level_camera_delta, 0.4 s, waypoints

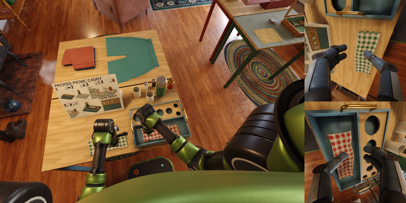R -33 887 281, -7 95 32, -20 -32 93, 40, tips 0 -29 145, 12 28 146, -12 28 147. L -220 866 219, -5 92 38, 19 38 -90, 40, tips 0 29 145, 12 -28 147, -12 -28 146. Base. Camera 1814, 0 89 46, 100 0 0

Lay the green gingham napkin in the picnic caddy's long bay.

R446504481500500501501t500500500i500501500m500501500 L414585499492499501501t500500500i500500500m500500500 B500500500
